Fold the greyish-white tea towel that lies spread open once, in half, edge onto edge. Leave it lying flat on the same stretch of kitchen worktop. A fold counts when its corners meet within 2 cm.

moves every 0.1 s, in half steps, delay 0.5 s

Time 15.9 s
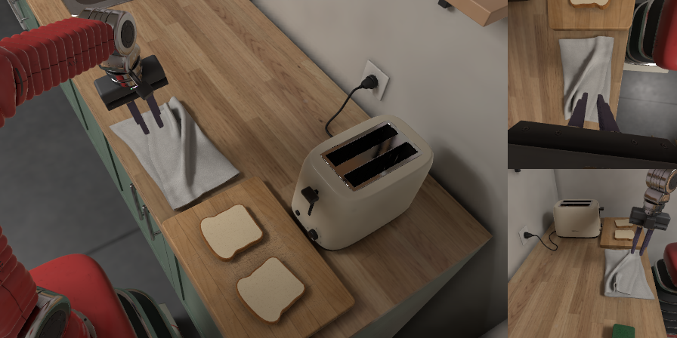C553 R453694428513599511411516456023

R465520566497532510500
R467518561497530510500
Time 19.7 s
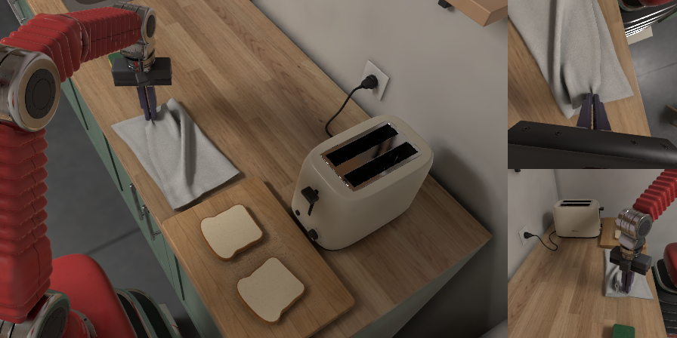C553 R446718455500600500400500492005

R497496499
R497484497500498500500
R498470494500496500500
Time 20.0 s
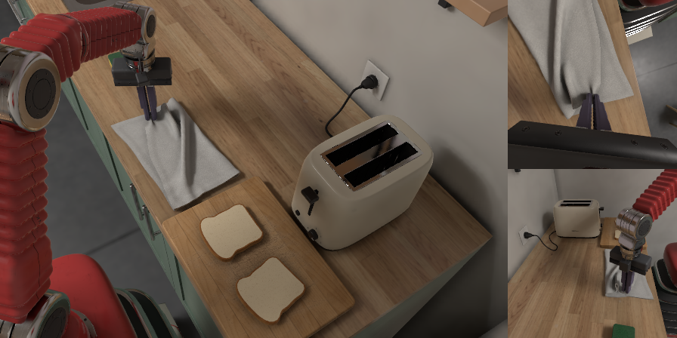C553 R446718455500600500400500492005

R499464492500496500500
R499466492500496500500
R498478494
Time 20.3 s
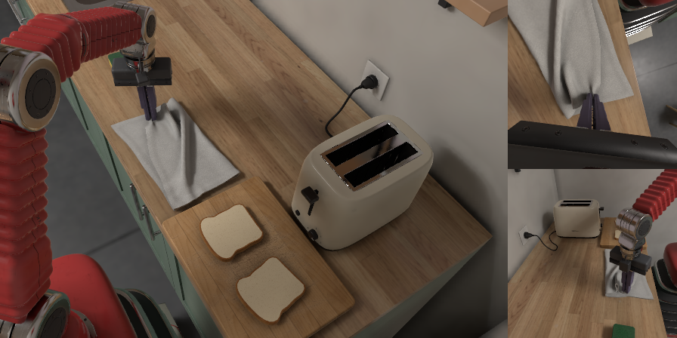C553 R446718455500600500400500492004

hold
hold
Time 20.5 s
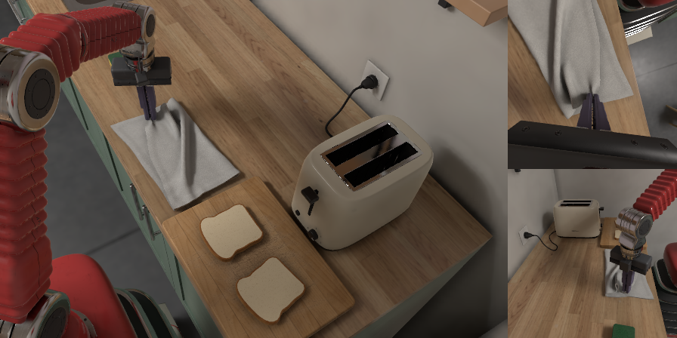C553 R446717455500600500400500491004

hold
R492476496500498500500
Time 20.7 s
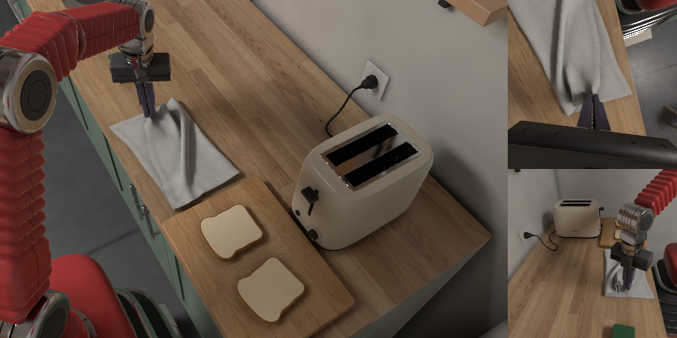C553 R446713454500600500401500489004

R482452492499496503500
R468438482498490507500
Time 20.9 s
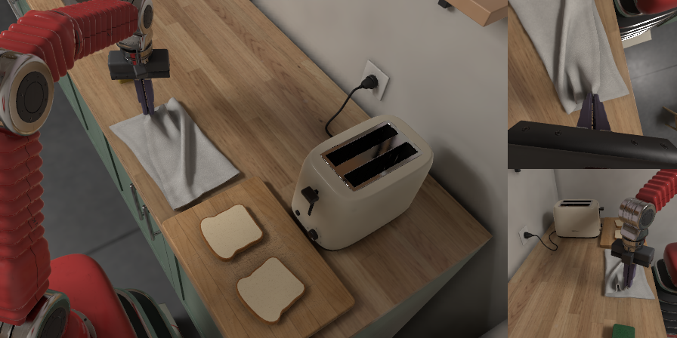C553 R446710453500600500401500488004

R455444476497484514500
R452470475496478518500
R456500478493476522500
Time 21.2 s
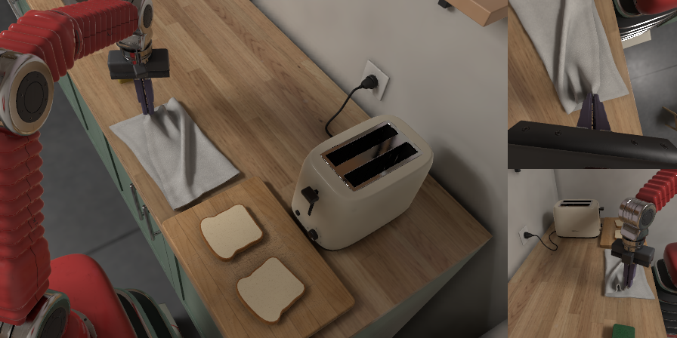C553 R445711453500600500401500488004

R462520482492476524500
R465526485493476526500
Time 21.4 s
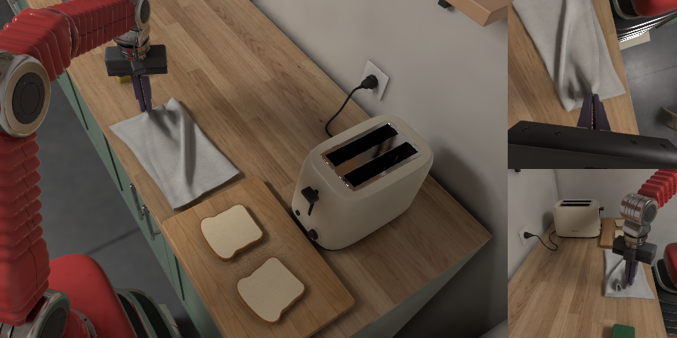C553 R444706453499600500401499487004

R471534491493480526500
R477538496491484522500
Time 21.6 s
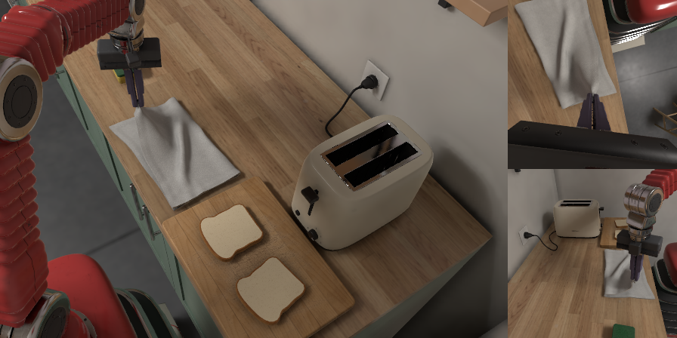C553 R439700450495600499402495482004

R483538500490490519500
R488530502493494515500
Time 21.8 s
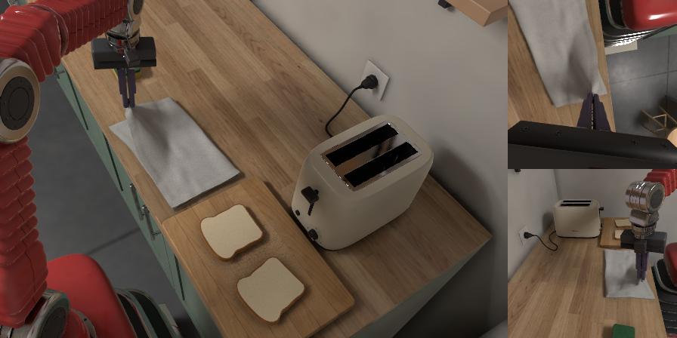C553 R435700448488599496404488473004

R494518502497496510500
R498504501
